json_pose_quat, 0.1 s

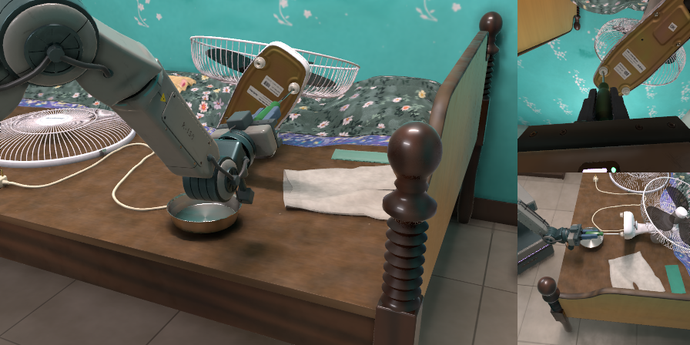R 726 270 710, 69 70 18, -67 71 -22, 20. Camera 390 -649 1007, 30 87 -39, 94 -33 -2
{"arm": {"position": [0.726, 0.270, 0.710], "rotation": [0.736, -0.313, 0.559, 0.218], "gripper": 0.020}}

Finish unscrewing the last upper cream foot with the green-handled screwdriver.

{"arm": {"position": [0.725, 0.273, 0.710], "rotation": [0.764, -0.471, 0.441, 0.020], "gripper": 0.000}}
